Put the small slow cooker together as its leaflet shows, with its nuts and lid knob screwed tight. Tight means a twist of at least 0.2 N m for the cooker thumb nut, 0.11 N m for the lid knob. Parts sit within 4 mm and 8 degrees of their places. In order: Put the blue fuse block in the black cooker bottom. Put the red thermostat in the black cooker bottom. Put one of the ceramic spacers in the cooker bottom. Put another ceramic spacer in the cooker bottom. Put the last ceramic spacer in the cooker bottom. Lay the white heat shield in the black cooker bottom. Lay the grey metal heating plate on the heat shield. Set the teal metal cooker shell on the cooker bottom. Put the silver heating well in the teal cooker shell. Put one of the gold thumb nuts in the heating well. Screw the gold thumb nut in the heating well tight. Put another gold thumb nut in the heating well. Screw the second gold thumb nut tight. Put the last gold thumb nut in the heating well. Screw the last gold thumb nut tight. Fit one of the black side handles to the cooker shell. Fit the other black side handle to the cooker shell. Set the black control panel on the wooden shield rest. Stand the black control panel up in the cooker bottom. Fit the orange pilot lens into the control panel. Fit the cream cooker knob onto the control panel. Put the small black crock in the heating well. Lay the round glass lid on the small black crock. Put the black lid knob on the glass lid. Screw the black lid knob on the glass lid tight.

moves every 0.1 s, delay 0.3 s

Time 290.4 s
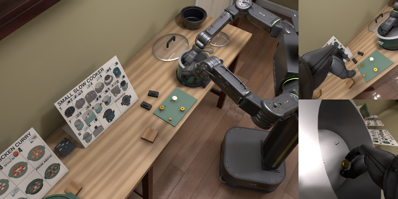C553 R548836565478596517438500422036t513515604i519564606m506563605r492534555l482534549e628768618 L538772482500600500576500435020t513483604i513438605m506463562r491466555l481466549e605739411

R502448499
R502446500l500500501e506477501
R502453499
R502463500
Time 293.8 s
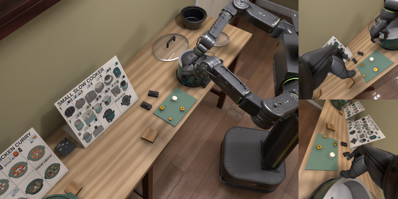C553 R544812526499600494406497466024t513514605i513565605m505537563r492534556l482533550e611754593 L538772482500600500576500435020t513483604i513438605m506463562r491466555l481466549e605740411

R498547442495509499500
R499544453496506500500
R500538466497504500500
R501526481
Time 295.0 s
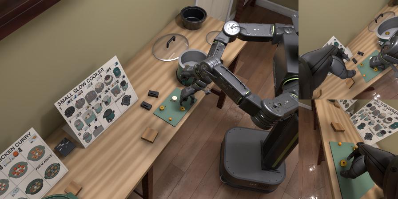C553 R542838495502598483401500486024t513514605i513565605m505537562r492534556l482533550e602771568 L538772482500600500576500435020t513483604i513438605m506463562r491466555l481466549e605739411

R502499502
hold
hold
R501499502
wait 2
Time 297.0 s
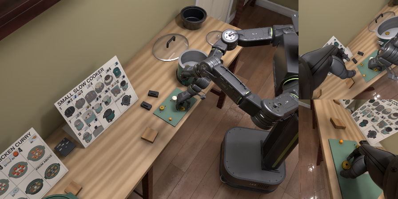C553 R537846493502599483401500487024t513514605i513565605m505537562r492534556l482533550e602782564 L538772482500600500576500435020t513483604i513438605m506463562r491466555l481466549e605739411

Rt500506500i500495500
Rt500506500
Rt500505500i500495500
Rt500504500i500495500
Rt500504500
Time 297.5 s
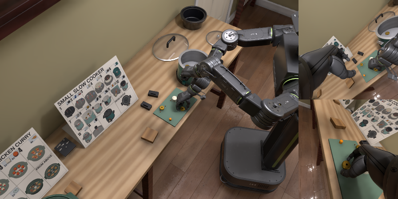C553 R537846494502598483401500487017t513519605i513561605m505537562r492534556l482533550e602782564 L538772482500600500576500435020t513483604i513438605m506463562r491466555l481466549e605739411

Rt500505500i500495500
Rt500503499i500497499
Rt500507498i501493498m500500498r500500498l501500499
Rt501511497i502489497m500500497l501500498
Rt501512497i502489497r500500497
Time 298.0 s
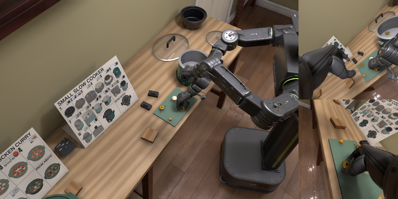C553 R537846494502598483401500487012t513522605i512558606m505537562r492534556l482533550e602782564 L538772482500600500576500435020t513483604i513438605m506463562r491466555l481466549e605739411

Rt501512497i501488497m500500497l501500498
Rm500500497r500500498l500500498
Rr500500498l500500498
Ri502489497m500500497r500500498l500500498
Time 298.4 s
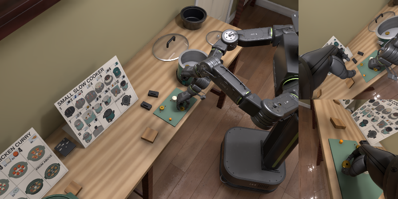C553 R537846494502598483401500487011t513523604i513556605m505537559r492534553l483533548e602782564 L538772482500600500576500435020t513483604i513438605m506463562r491466555l481466549e605739411

hold
Rm500500498r500500498l500500498
R502497502m500500498r500500498
R503488506
R506478514m500501498r500501498l500501499
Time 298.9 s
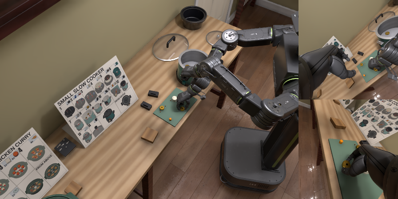C553 R537846494502598483401500487011t513523604i513556605m506537555r492534551l482533546e602782564 L538772482500600500576500435020t513483604i513438605m506463562r491466555l481466549e605739411

R511469529500501500500
R516464544500502500500e506475548
R520461554500503500500e510471556
R521460558500504499500
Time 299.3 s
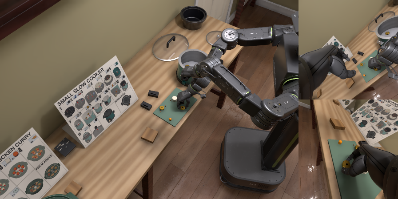C553 R538843496502598483401500487011t513523604i513556605m506537553r492534548l482534544e602779569 L538772482500600500576500435020t513483604i513438605m506463562r491466555l481466549e605739411

R521456557500505499500r499501499l500501499
R519452554500506499500
R517447549500508499500
R516444546500509499500e523468536
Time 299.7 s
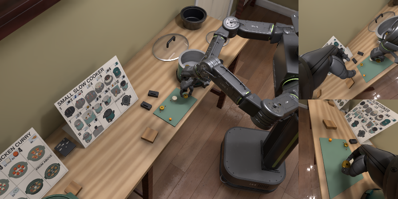C553 R544829514501598483400499491011t513523604i513556605m506538553r492535548l482534543e606770587 L538772482500600500576500435020t513483604i513438605m506463562r491466555l481466549e605740411

R516448548500510499500e526469535
R518459551501511499500
R520486554501510499500
R520514552500508499500
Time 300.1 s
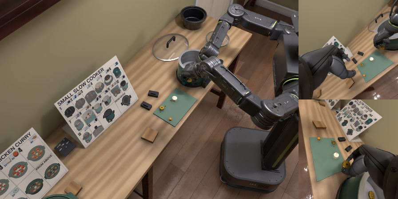C553 R548815527499598482400499499011t513523604i513556605m506538553r491535547l482535543e614761601 L538772482500600500576500435020t513483604i513438605m506463562r491466555l481466549e605739411

R517539543500505499500
R513553532500503499500e514525519
R509552519
R505543509
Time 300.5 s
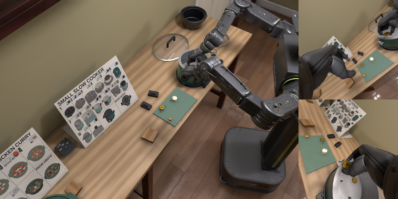C553 R553811543498598483400499509011t513523604i513556605m506538553r491535547l482535543e623761612 L538772482500600500576500435020t513483604i513438605m506463562r491466555l481466549e605740411

R503527503
R502514500
R502505500
Rt502512497r500501500
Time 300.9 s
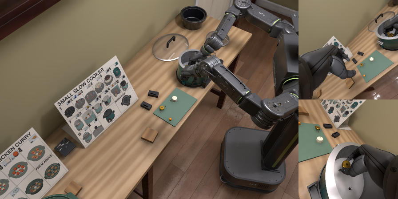C553 R556826550498598483401500511011t513523604i513556605m506538553r491535547l482535543e624768615 L538772482500600500576500435020t513483604i513438605m506463562r491466555l481466549e605739411

hold
hold
hold
hold
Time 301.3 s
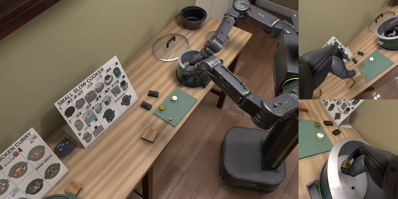C553 R556829550498598483401500511011t513523604i513556605m506538553r491536547l482535543e624769614 L538772482500600500576500435020t513483604i513438605m506463562r491466555l481466549e605739411

R501499499
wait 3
R501500500
R501502500501500501500
R501504500
R501505499
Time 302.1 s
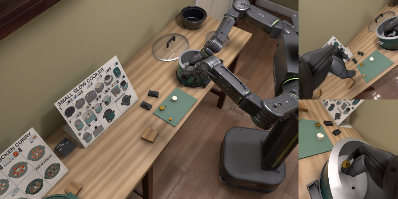C553 R556829549498599483401500511011t513523604i513556605m506538553r491536547l482535543e624769614 L538772482500600500576500435020t513483604i513438605m506463562r491466555l481466549e605739411

R501506499
R501506500500500501500
R501506500
R501506501
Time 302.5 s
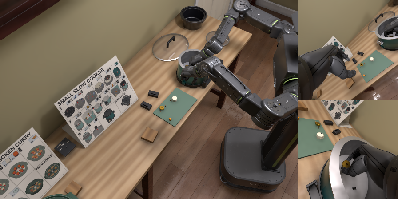C553 R556830549498599484401499511011t513523604i513556605m506538553r491536547l482535543e624770614 L538772482500600500576500435020t513483604i513438605m506463562r491466555l481466549e605739411

R501506500
R501506500
R501499500
hold
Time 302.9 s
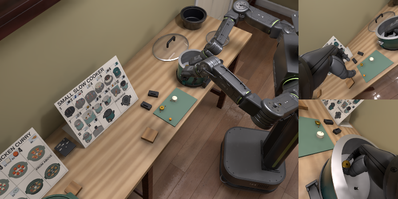C553 R555832549497599484401499511011t513523604i513556605m506538553r491536547l482535543e624771614 L538772482500600500576500435020t513483604i513438605m506463562r491466555l481466549e605739411

hold
hold
hold
R501499500
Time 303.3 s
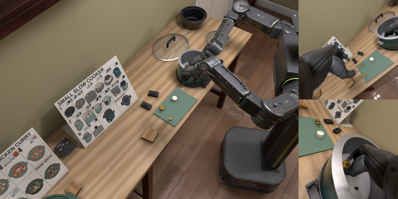C553 R556832549497599484401499511012t513523605i513556605m506538553r491536547l482535543e624771614 L538772482500600500576500435020t513483604i513438605m506463562r491466555l481466549e605740411

hold
R501498500
R501496500
R501495500
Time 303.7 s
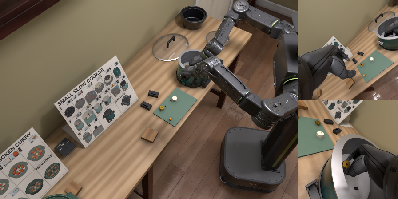C553 R556832549497599484401499511012t513523605i513556605m506538553r491536547l482535543e624771614 L538772482500600500576500435020t513483604i513438605m506463562r491466555l481466549e605739411

R501496500
hold
hold
hold
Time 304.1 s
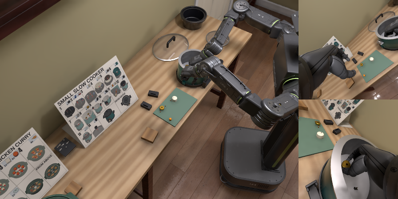C553 R555831549497599484401499511011t513523605i513556605m506538553r491536547l482535543e624771614 L538772482500600500576500435020t513483604i513438605m506463562r491466555l481466549e605739411

hold
R501501501
R502502502501500499500
R502504502
R502505501
R501507500
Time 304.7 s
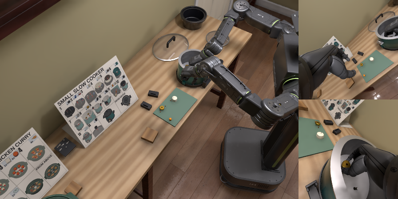C553 R555832549497599484401499511011t513523605i513556605m506538553r491536547l482535543e624771614 L538772482500600500576500435020t513483604i513438605m506463562r491466555l481466549e605739411

R501507500
R501507500
R501506501
hold
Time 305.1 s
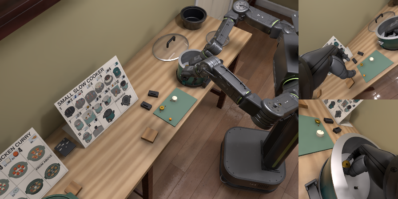C553 R556834550498599484401500511011t513523605i513556605m506538553r491536547l482535543e624772614 L538772482500600500576500435020t513483604i513438605m506463562r491466555l481466549e605739411

R501502501
R501499500
hold
hold
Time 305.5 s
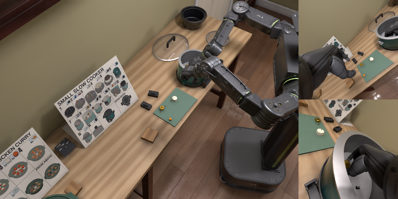C553 R556835550498599485401499511011t514523605i513556605m506538553r491536547l482535543e624773614 L538772482500600500576500435020t513483604i513438605m506463562r491466555l481466549e605739411

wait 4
R501500501t500500499i500500499m500500501r500500501l500500501
Rt500495500i500505500m500500502r500499502
Rt496496500i503504500m500500503l500499502
Rt490499500i509501500r500500502
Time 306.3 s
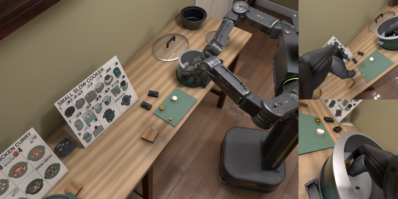C553 R556835549498599485401500511012t513522604i513556605m506538553r491536547l482535543e624773614 L538772482500600500576500435020t513483604i513438605m506463562r491466555l481466549e605739411

R501499500t486504500i513496500m500500502r500500502l501499502
Rt487507500i512494500
Rt495508500i506493500m500500501
Rt503511500i498490499m500500501r500500501
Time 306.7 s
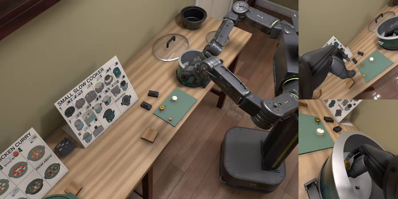C553 R556835550498599485401500511016t504520605i521559605m506538556r491535550l482534545e624773614 L538772482500600500576500435020t513483604i513438605m506463562r491466555l481466549e605739411

Rt510513499i494487497l500500501
Rt512509499i493489497m500500501
Ri494491497
Rt511509498
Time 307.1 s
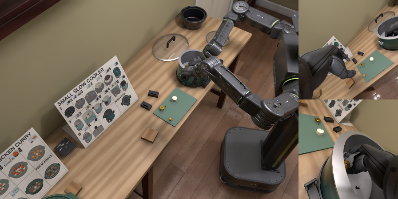C553 R556835550498599485401500511004t500527605i526550605m505538557r491535551l482534546e624773614 L538772482500600500576500435020t513483604i513438605m506463562r491466555l481466549e605739411

Rt511509498i494491496
Rt512510497r500500501
Rt513511497i494490496m500500501
Rt513512496i494490496
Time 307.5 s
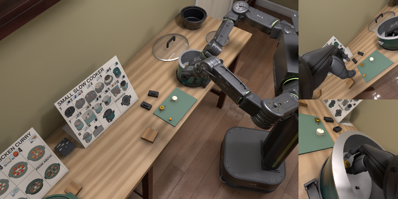C553 R556835550498599485401500511006t502526605i523552605m505538558r491535551l482534547e624773614 L538772482500600500576500435020t513483604i513438605m506463562r491466555l481466549e605739411

Ri494489496
Rt511515496
Rt505501500i496501500
Rt503499500i498503500
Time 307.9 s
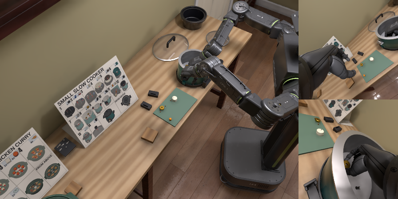C553 R556835550498599484401499511011t509522605i516555605m505538558r491535552l482534547e624773614 L538772482500600500576500435020t513483604i513438605m506463562r491466555l481466549e605739411

Rt502496499i498505500
Rt500497499i501504499
Rt493498500i507502500
Rt487503500i513498500
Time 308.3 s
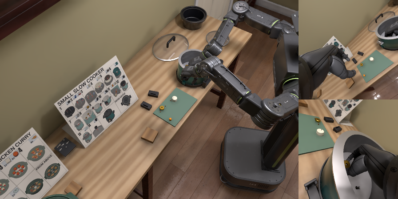C553 R556835550498599484401500511015t514520605i512558605m506538559r491535552l482534547e624773614 L538772482500600500576500435020t513483604i513438605m506463562r491466555l481466549e605739411

Rt484507500i514494500
Rt490508500i509492500
Rt499510500i501491499
Rt508513499i495488497
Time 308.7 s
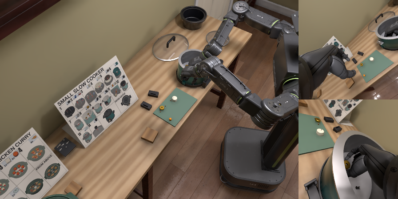C553 R556835550498599485401500511014t502521605i524558605m505538559r491535552l482534547e624773614 L538772482500600500576500435020t513483604i513438605m506463562r491466555l481466549e605739411

Rt511513498i493487496
Rt512509499i494491497
Ri494491497
Rt511509498i493491496
